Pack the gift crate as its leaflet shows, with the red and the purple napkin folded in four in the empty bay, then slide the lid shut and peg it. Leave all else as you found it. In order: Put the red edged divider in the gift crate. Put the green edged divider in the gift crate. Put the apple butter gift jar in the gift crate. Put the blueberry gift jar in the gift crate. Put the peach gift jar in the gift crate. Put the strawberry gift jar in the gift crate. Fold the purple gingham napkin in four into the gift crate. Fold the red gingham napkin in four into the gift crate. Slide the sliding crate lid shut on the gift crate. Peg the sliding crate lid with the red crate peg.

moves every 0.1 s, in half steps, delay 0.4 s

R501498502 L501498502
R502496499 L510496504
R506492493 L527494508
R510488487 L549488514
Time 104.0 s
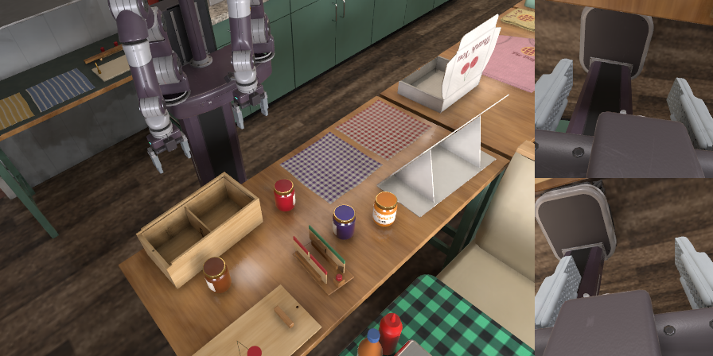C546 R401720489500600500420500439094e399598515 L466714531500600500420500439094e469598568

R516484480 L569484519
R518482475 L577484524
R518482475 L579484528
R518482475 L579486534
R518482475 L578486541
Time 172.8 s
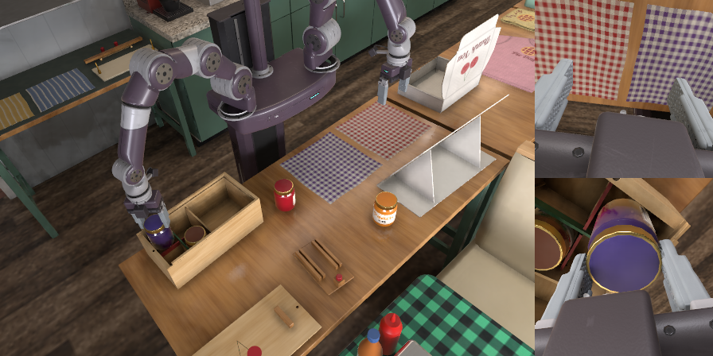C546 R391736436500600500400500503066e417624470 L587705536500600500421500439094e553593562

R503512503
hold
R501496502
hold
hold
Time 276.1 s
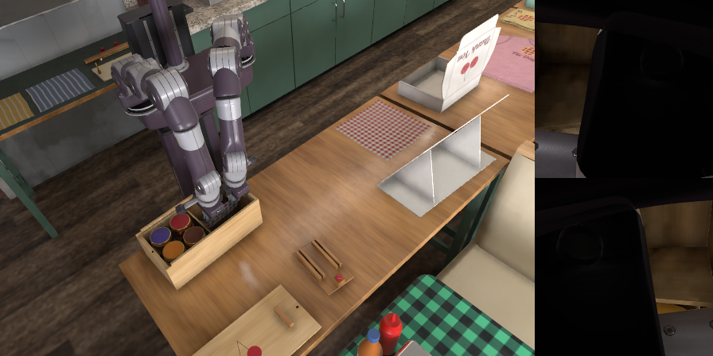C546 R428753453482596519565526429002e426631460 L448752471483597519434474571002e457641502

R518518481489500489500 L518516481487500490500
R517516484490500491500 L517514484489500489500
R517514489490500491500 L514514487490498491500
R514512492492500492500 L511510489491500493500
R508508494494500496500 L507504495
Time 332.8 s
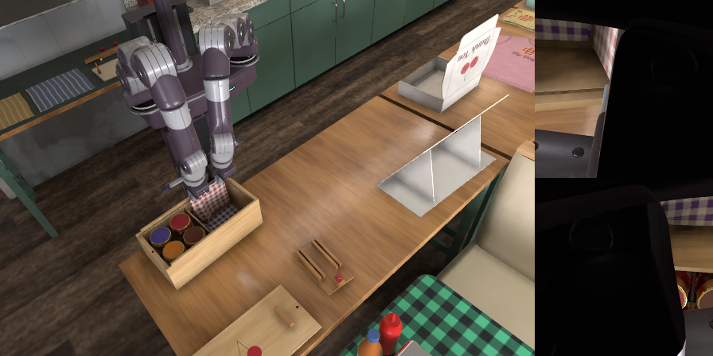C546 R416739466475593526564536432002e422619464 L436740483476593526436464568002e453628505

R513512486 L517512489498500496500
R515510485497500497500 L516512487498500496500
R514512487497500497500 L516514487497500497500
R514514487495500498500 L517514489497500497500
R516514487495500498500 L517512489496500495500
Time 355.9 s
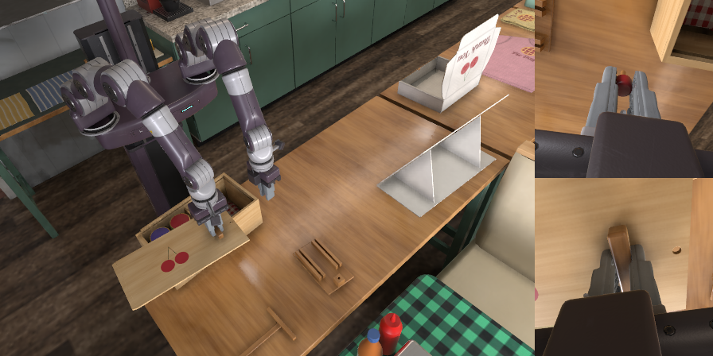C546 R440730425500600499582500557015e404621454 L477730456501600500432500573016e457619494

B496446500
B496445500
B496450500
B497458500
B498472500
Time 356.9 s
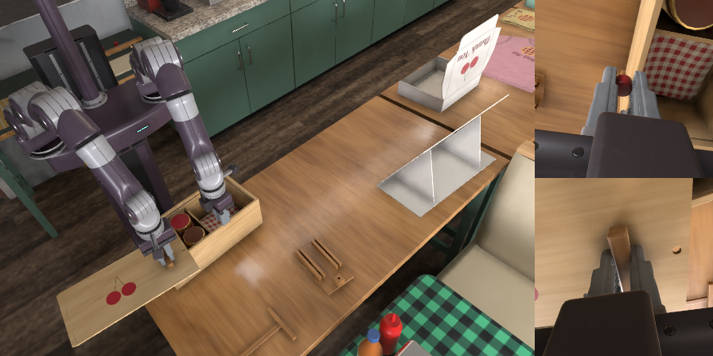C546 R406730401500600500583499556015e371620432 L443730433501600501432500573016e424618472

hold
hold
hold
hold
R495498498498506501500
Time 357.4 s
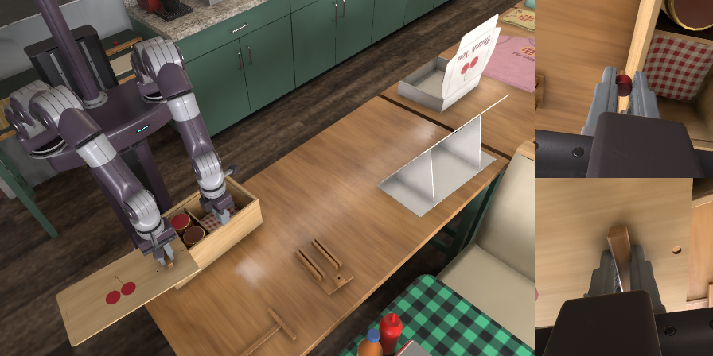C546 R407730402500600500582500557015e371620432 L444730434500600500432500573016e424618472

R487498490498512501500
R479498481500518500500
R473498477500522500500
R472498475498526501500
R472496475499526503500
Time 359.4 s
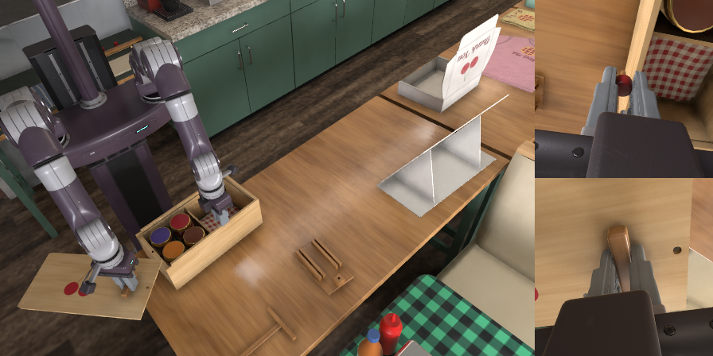C546 R385730381500600500598500482015e357620419 L444730433500600500432500573016e424618472

R470496486500526500500
R469498487500526500500
R467498488501526502500
R469498489501526502500
R471496488499526503500
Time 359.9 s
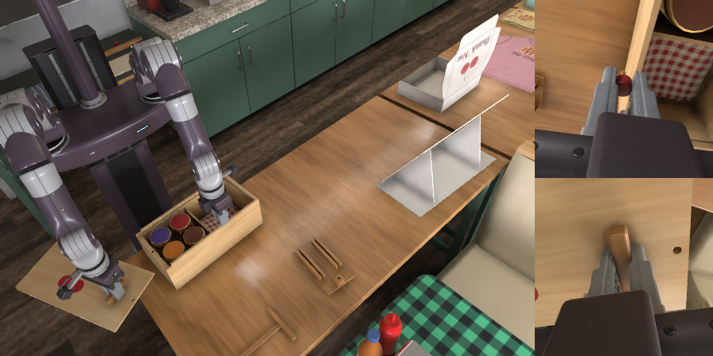C546 R377730377500600500590500457015e352620416 L444730433500600500432500573016e424618472

R474496489499526503500
R474496489501526502500 L499498503
R475496491500524500500 L494500502
R475498491500526500500 L489500500
R472496490501526502500 L481500501
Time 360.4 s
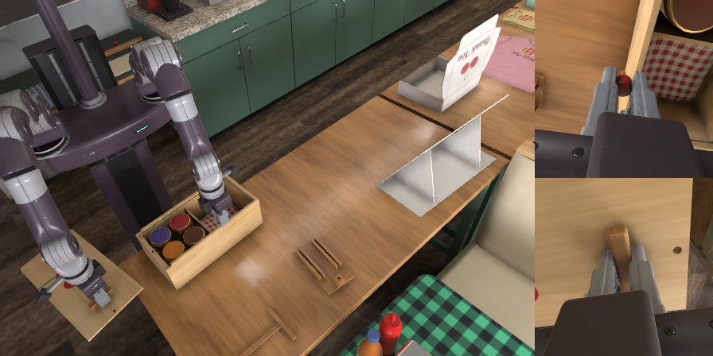C546 R369730373500600500578500437015e348620414 L444730433500600500432500573016e424618472

R470494491501526502500 L475500502
R472496490500526500500 L472500501
R473498492500526500500 L471500503
R474500494501526502500 L472500501
R475500493501526502500 L473500498
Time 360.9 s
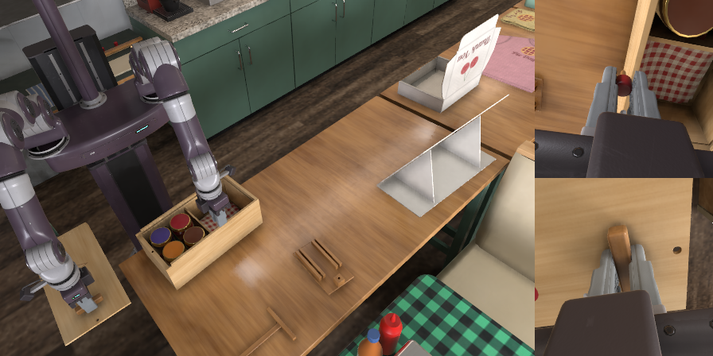C546 R361730369500600500557500418015e343620412 L441731433501600500432500573016e421618471

R474498494500526500500 L473500498
R472496495500526500500 L473500498
R472496495501526502500 L471500499
R474496496501526502500 L471498499
R474496496500526500500 L471500499
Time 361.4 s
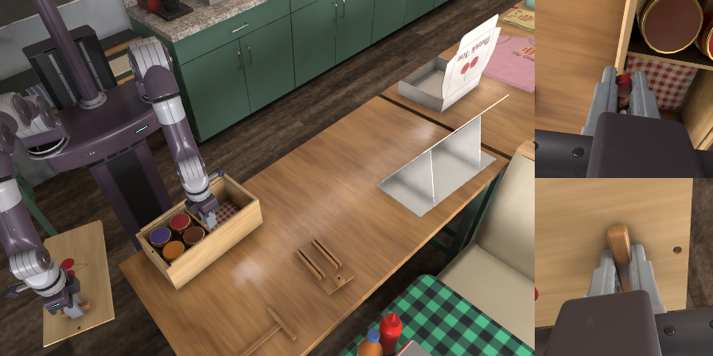C546 R354730366500600500533500406015e338620410 L433731432501600500432500573016e417617470

R475498497500524500500 L471500499
R475498497500526500500 L471500499
R475498497503526501500 L471500499
R478496499503526501500 L472500501
R478496499500526500500 L474500500
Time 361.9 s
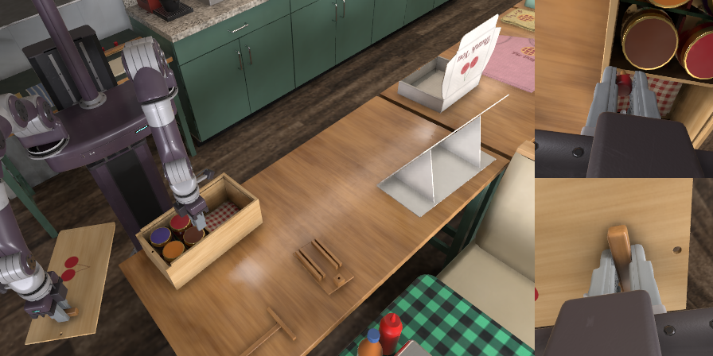C546 R346730364500600499508499400015e334620409 L425732431501600500432500573016e412616468

R478498499500526500500 L474500500
R480500498500524500500 L476500499
R487500499500514500500 L486500502
R496498502
hold
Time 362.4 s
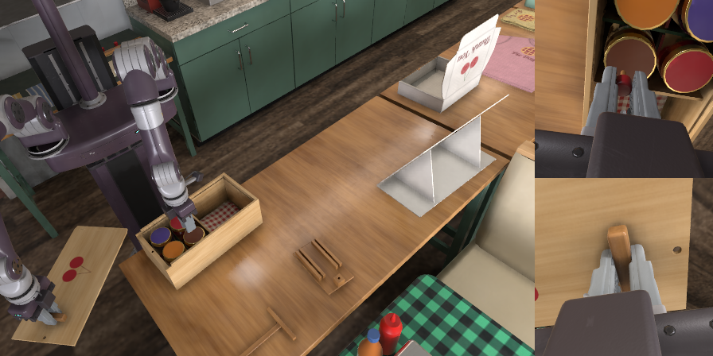C546 R340730362500600500482500402015e330620408 L417732430501600501432500573016e407616467

L501498502
hold
R500496504502502499500
R494496502502508499500 L494498502
R485498500500518500500 L486498502
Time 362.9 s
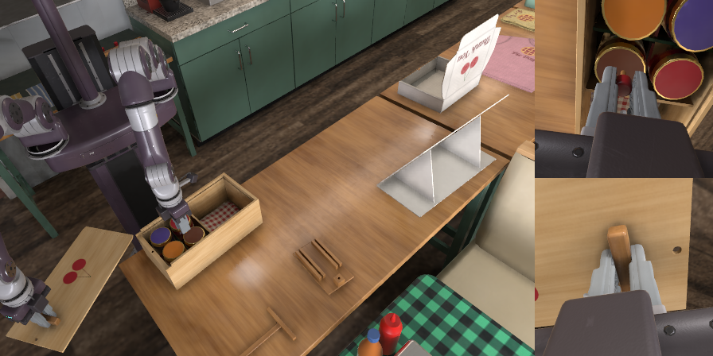C546 R337731361500600500473500404015e329621407 L415732430500600501432500573016e406616467

R478500500500524500500 L477498501
R478502500500526500500 L471498499
R481504501502526499500 L470498500
R484506504502526499500 L472498501
R488508507500524500500 L474498500
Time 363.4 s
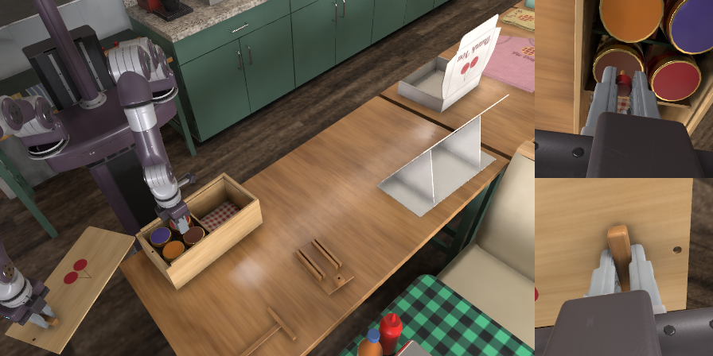C546 R335731361500600500464500407015e327621407 L412732430501600500432500573016e404616467

R489514511500526500500 L472500501
R492522512500526500500 L472500501
R495532515502524499500 L474500500
R497532514502520499500 L480500500
R498524512500514500500 L487500501
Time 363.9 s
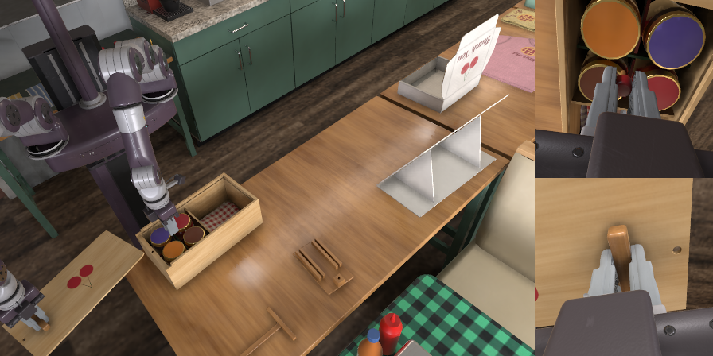C546 R330734361500600500442500419015e325623406 L404732429501600500432500573016e399616466

R499512509500506500500 L492500501
hold
hold
L502498504
R501496502499502498500
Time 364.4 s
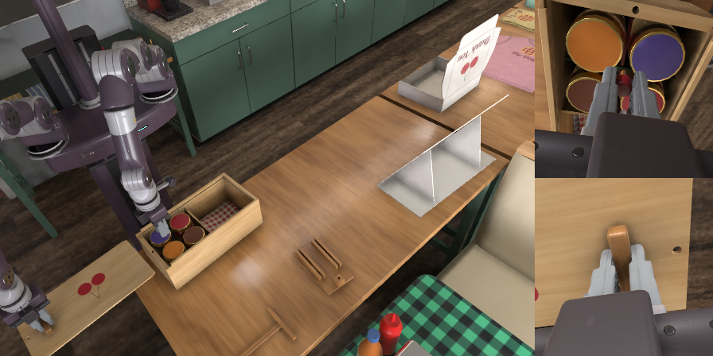C546 R329742364500600500427500431015e325628404 L399733428501600501432500573016e396616465

hold
hold
hold
hold
R502496506 L502498504
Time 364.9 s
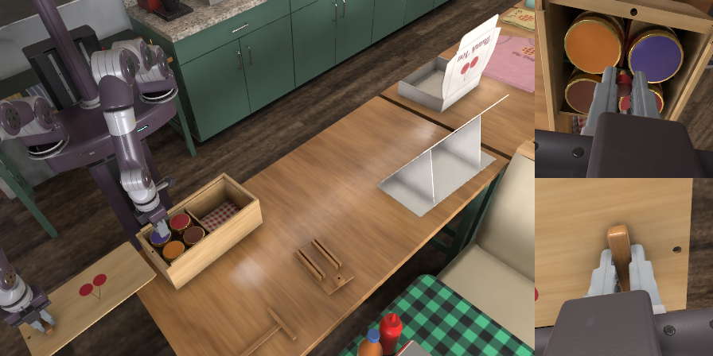C546 R329742364500600500427500432015e324628404 L399733428501600500432500573016e396616465

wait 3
R502498504
R505498507
R508498510
R511496511
R509496511
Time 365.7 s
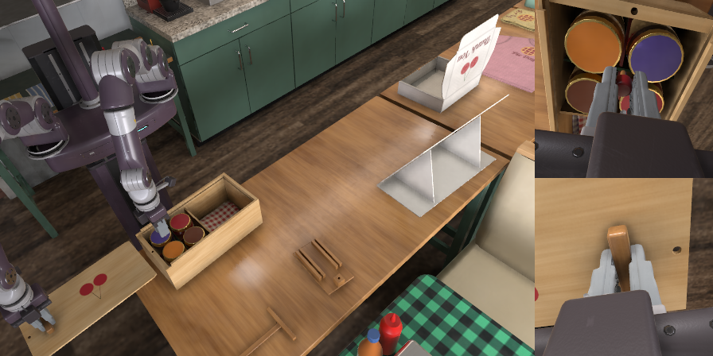C546 R329742364500600500427500432015e325627404 L399733428501600500432500573016e396616465

R510498513502500499500
R510498513
R509498511
R510496513
R510496513
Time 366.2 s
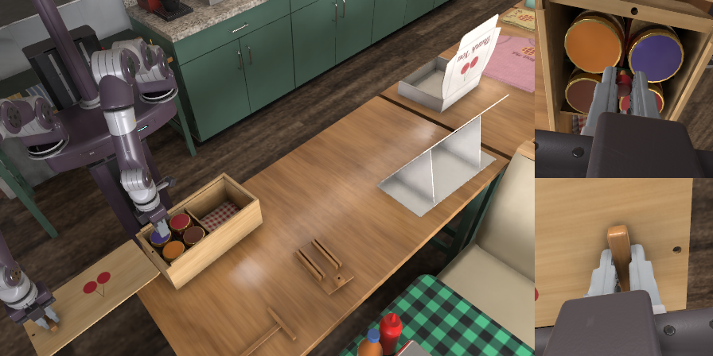C546 R332743366500600500427500432015e326627405 L399733428501600500432500573016e396616465

R512496512
R511496511
R509498511
R507500512
R505500511
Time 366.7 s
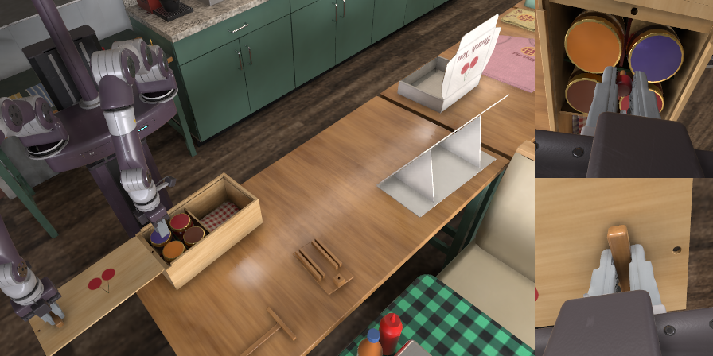C546 R335743369500600500427500432015e328626406 L399733428501600500432500573016e396616465

R503498507500500500500
hold
hold
hold
R504498505
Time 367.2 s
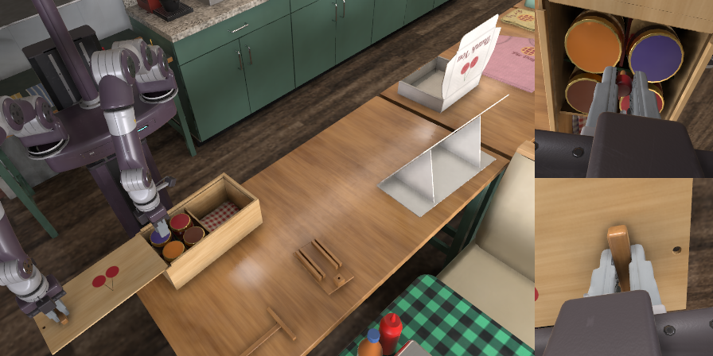C546 R336743371500600500427500432015e330626406 L399733428501600500432500573016e396616465

R508498508
R512498512
R514496513
R517496515
R518498516
R517498519
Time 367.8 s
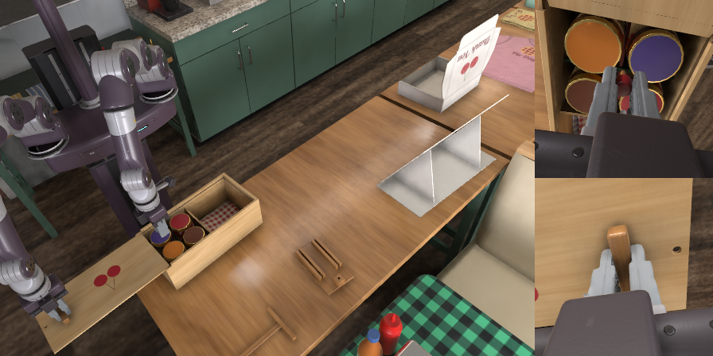C546 R338743372500600500427500432015e331625407 L399733428501600500432500573016e396616465

R516496522
R515496520
R514498518
R515498515
R515496515
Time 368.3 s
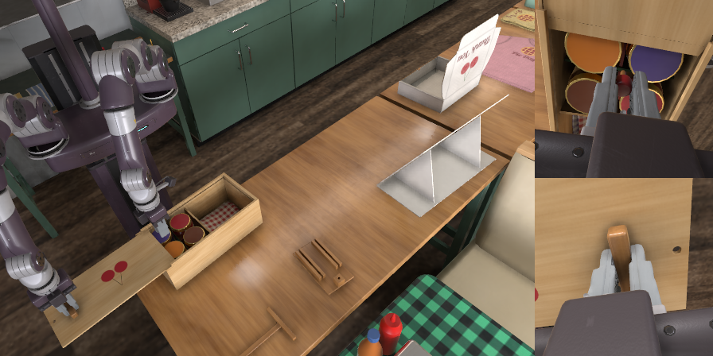C546 R342743376500600500427500432015e334624408 L399733428501600501432500573016e396616465

R513496514
R511498515
R508496514
R506496508
hold
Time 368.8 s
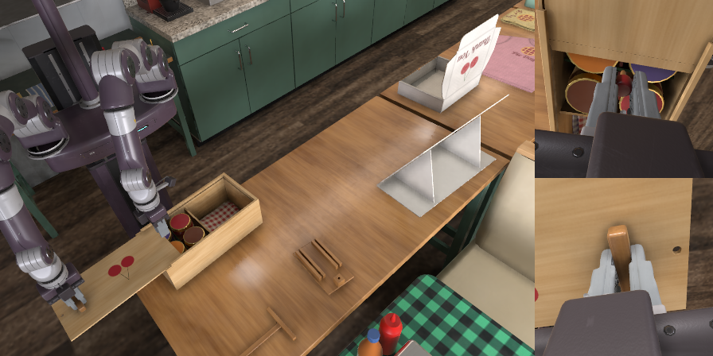C546 R346743379500600500427500432015e337623409 L399733428501600500432500573016e396616465

R502496504
hold
hold
R506498508 L505500507
R512498512 L509500511
R519498518 L513498516
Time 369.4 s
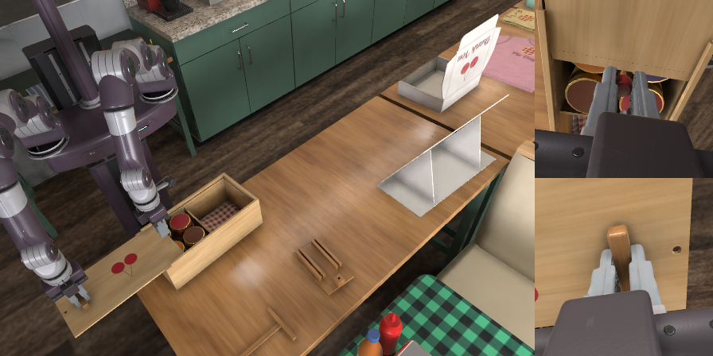C546 R347743381500600500427500432015e338623410 L399733428501600500432500573016e396616465

R523496523 L515496520
R523496525 L517496521
R523498525 L517496521
R523500525 L517496521
R523498525 L519496520
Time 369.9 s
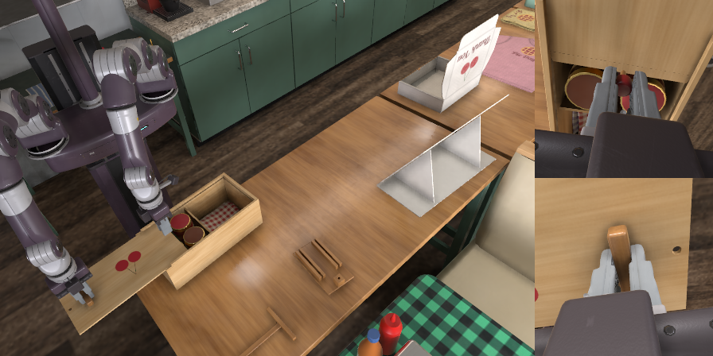C546 R351743384500600500427500432015e341622412 L401733431500600500432500573016e398615466

R523498525 L519498520
R525498524 L519498518
R525496524 L517498519
R523496523 L517498519
R522498526 L517498519
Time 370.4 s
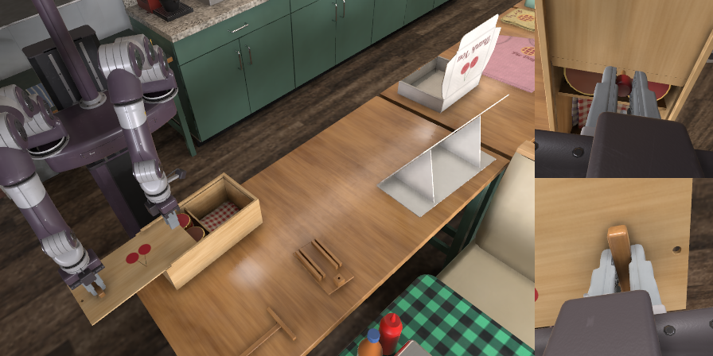C546 R357744390500600500427500432015e346622415 L406732436500600500432500573016e401613468

R524498527 L517498519
R523496525 L517498521
R523494525 L519498520
R523494525 L519496520
R523496525 L517496521
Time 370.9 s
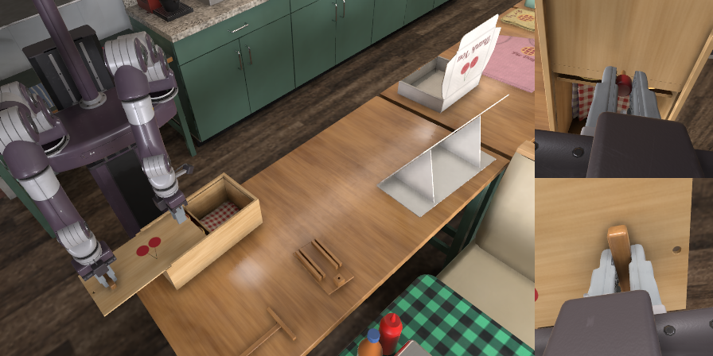C546 R363744396500600500427500432015e350621417 L411732440500600500432500573016e404612469

R523498525 L517496519
R523498525 L518498516
R523498525 L519498518
R525498524 L519498518
R525496524 L517498519
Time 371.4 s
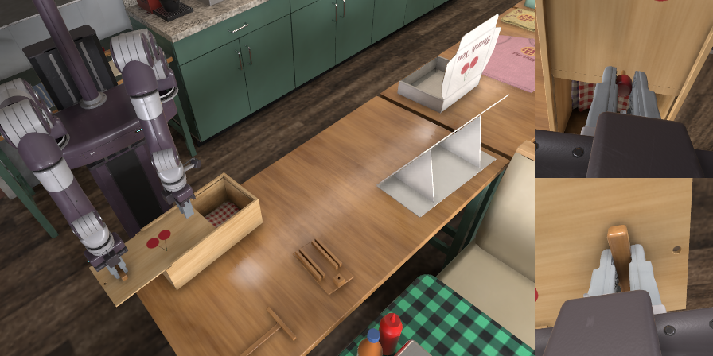C546 R371743403500600500427499432015e357620422 L416732445500600500432500573016e408610472

R525496522 L517498519
R523496523 L517498521
R522498526 L517498521
R520498526 L517496519
R519496525 L516496517
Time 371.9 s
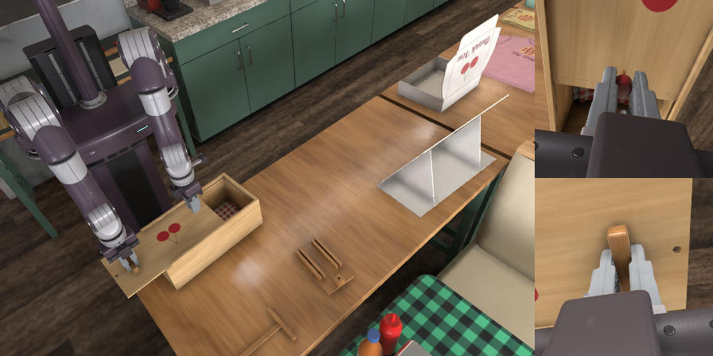C546 R378743409500600500427499432015e362620427 L421732450500600500432500573016e412609474

R521496524 L512498512
R521498524 L508498508
R523498523 L502498506
R523498523
R523498523
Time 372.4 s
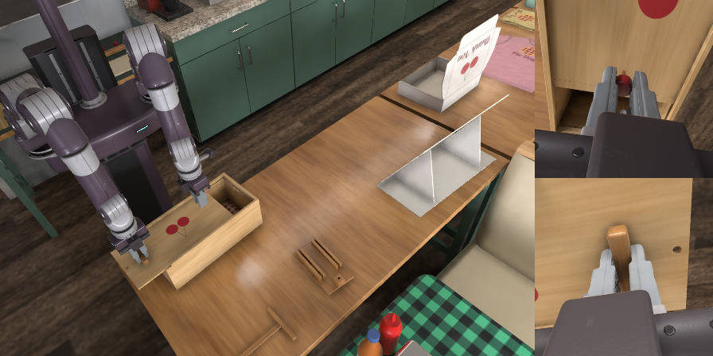C546 R383743414500600500427499432015e366620430 L426731454500600500432500573016e416609476

R525498522
R523498523
R522496526
R521496524
R520496522
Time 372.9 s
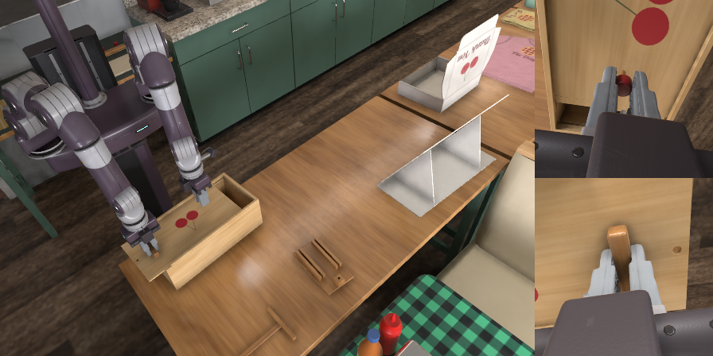C546 R390743421500600500427500432015e371621436 L427731455500600500432500573016e416609476

R513496516
R506496510
hold
hold
R499496503
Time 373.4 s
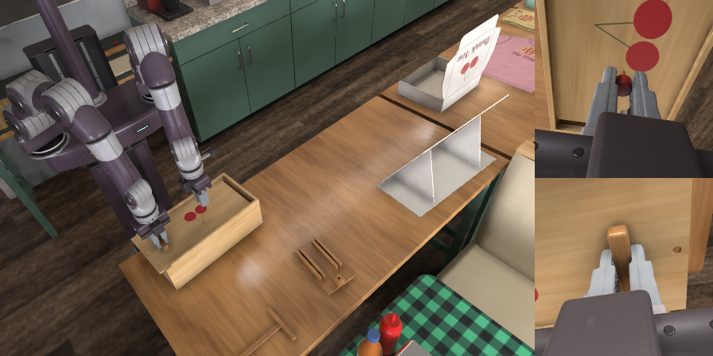C546 R396743426500600500427500432015e374621440 L427731455500600500432500573016e416609476

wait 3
L496498502
hold
L498498501
hold
hold
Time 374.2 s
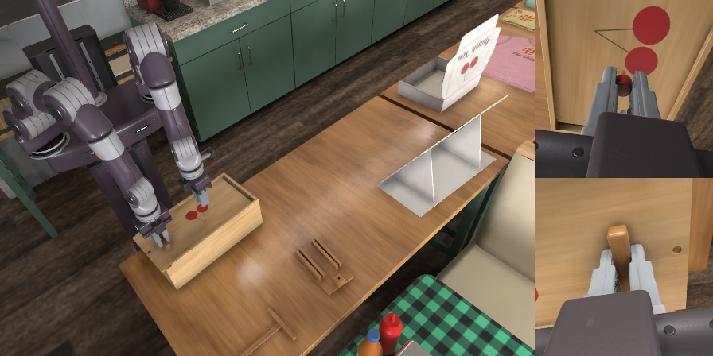C546 R396743427500600500427500432015e374621441 L427731454500600500432500573016e416608476

hold
R499496503
R502496504
R505496507
R506496510
R506498510
R506498510
R506498508
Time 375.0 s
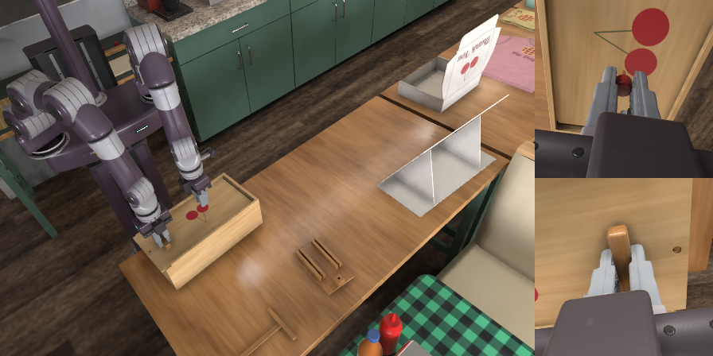C546 R397743427500600500427500432015e375621441 L426731454500600500432500573016e416608476

hold
hold
R502496506
hold
hold
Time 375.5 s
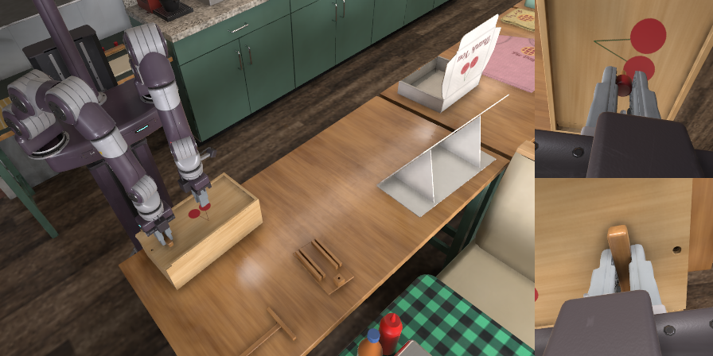C546 R398743428500600500427500432015e376621442 L426731454501600500432500573016e416609476

R502498506500500500515
R502498504500500500505
hold
hold
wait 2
R499500503500500500512
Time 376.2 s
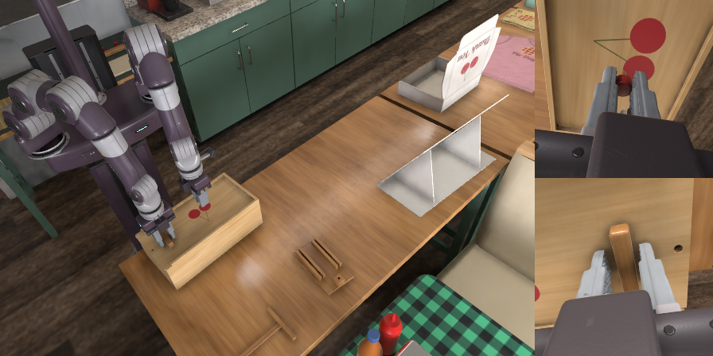C546 R399743429500600500427499432020e376621443 L426731454500600500432500573016e416608476

hold
R498498501
hold
hold
hold
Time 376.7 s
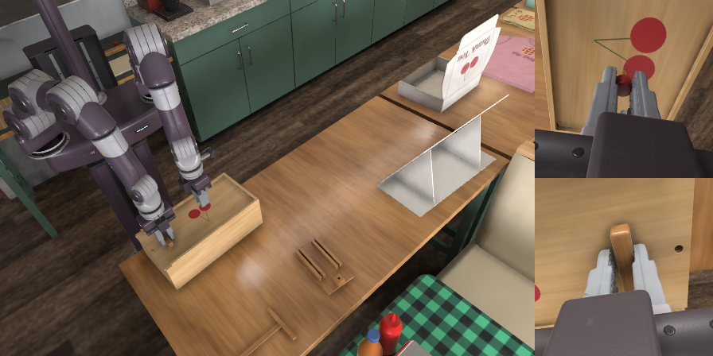C546 R399743429500600500427500432032e376621443 L426731454500600500432500573016e416609476

R499490503
R499474503500500500505
R498462501500496500500
R497460499500490500500
R493464494500484500503
R486472487500478500500
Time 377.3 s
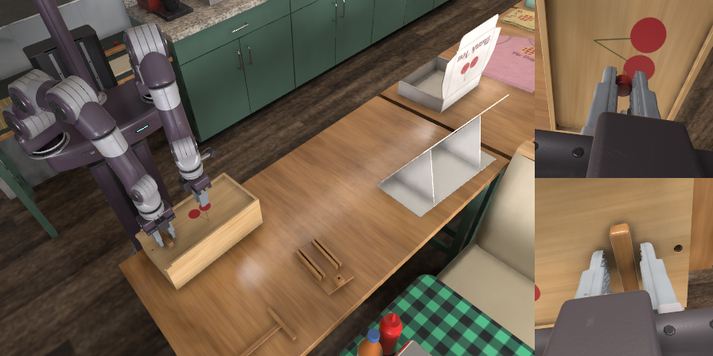C546 R399743429500600500427500432032e376621443 L426731454500600500432500573016e416609476

R478480479500474500500
R471484473500474500500
R466486471500472500505
R463488470500472500500e483488475 Le498500501
R467492473498472501500
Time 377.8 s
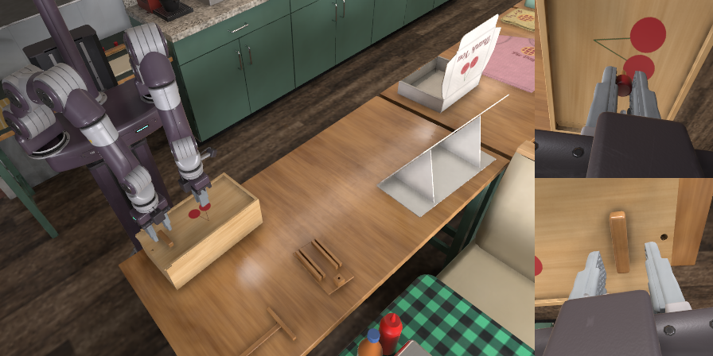C546 R397733426500600500437500422040e370612442 L426731454500600500432500573016e416609476

R473496477498474501500
R476498480500474500504 L496498500
R477498481500472500500 L491498495
R478498483498472501500 L486496487
R479498485498472501500 L477492481
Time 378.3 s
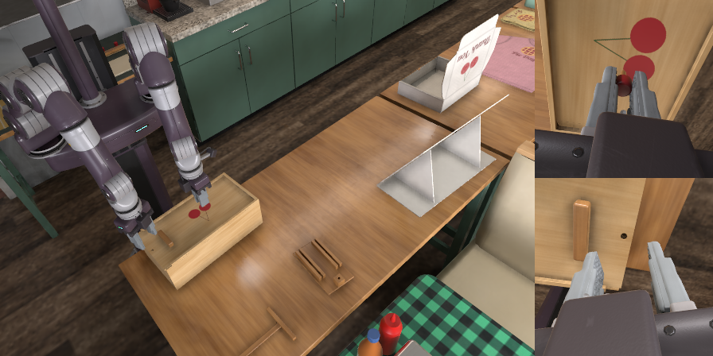C546 R388730418500600500460500408045e365609437 L426731454500600500432500573016e416609476

R479500485501474502504 L471490477
R476500484501474502500 L470492476
R475498482498472501500 L472496475
R479498485498472501500 L473496477
R480498484500474500503 L475496478
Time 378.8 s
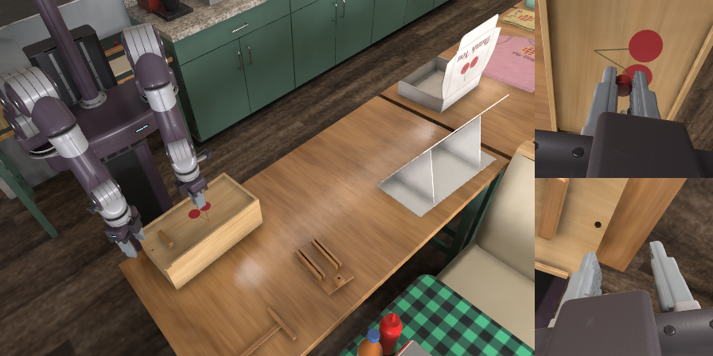C546 R382730413500600500486500401053e361609433 L422730451501600501432500573016e412608475

R480498483500474500500 L474498480
R480498483500474500500 L474498480
R480500483498472501500 L474498479
R480498483498472501504 L472498479
R480498484500474500500 L471498477
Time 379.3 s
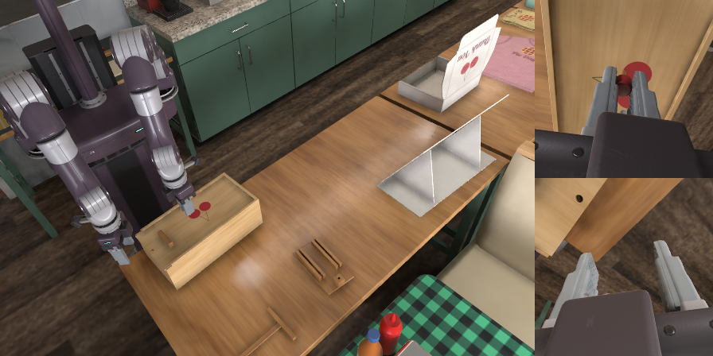C546 R376730408500600500512500401056e357609429 L415730444501600501432500573016e406609472

R480498484500474500500 L472498475
R480498484498472501500 L471498473
R481496486498472501503 L470500476
R484496487500472500500 L471498477
R486498487500474500500 L473498477
